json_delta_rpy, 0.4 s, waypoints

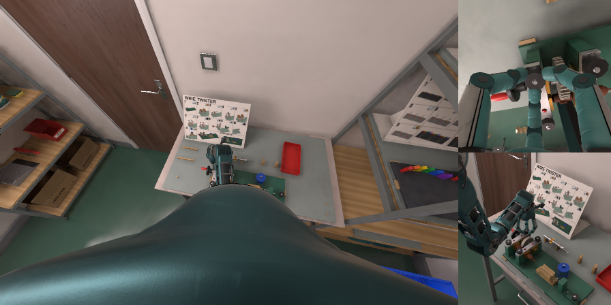R 471 98 122, -1 0 -100, -77 -63 1, 22, tips 0 -19 152, 17 10 152, -16 9 152. Base. Camera 97 5 912, 50 3 -87, 7 -100 0

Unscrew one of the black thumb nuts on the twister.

{"arm": {"position": {"x": -0.1, "y": -1.0, "z": 1.0}, "rotation": {"roll": 0.3, "pitch": -0.3, "yaw": 34.3}, "thumb": {"thumb_x": 0.0, "thumb_y": 30.3, "thumb_z": -19.3}, "index": {"index_x": -36.9, "index_y": -22.0, "index_z": -32.0}, "middle": {"middle_x": 36.1, "middle_y": -21.1, "middle_z": -31.1}}, "base": {"forward": -0.2, "left": 0.0, "turn_left": 0.0}}
